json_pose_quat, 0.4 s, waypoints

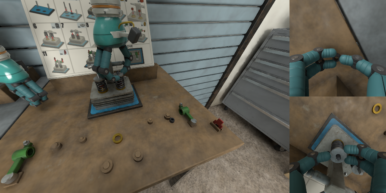R 474 -27 103, -3 1 -100, -68 73 3, 23, tips 0 -21 129, 12 18 131, -12 19 131. L 533 263 21, 0 0 -100, 56 83 0, 5, tips 0 12 128, 12 -11 130, -12 -9 130. Base. Head -17 40. Camera 189 -25 252, 73 -23 -64, -29 -96 0
{"right": {"position": [0.474, -0.027, 0.103], "rotation": [0.012, 0.364, -0.931, -0.011], "gripper": 0.023, "thumb": [0.000, -0.021, 0.129], "index": [0.012, 0.018, 0.131], "middle": [-0.012, 0.019, 0.131]}, "left": {"position": [0.533, 0.263, 0.021], "rotation": [0.000, 0.291, 0.957, 0.000], "gripper": 0.005, "thumb": [0.000, 0.012, 0.128], "index": [0.012, -0.011, 0.130], "middle": [-0.012, -0.009, 0.130]}, "base": [0.000, 0.000, 0.000], "head": [-0.298, 0.696]}

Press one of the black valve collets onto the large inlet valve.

{"right": {"gripper": 0.008, "thumb": [0.000, -0.016, 0.127], "index": [0.012, 0.014, 0.129], "middle": [-0.012, 0.014, 0.129]}, "left": {"position": [0.533, 0.263, 0.023], "gripper": 0.000, "thumb": [0.000, 0.007, 0.126], "index": [0.012, -0.005, 0.127], "middle": [-0.012, -0.004, 0.128]}, "head": [-0.296, 0.696]}
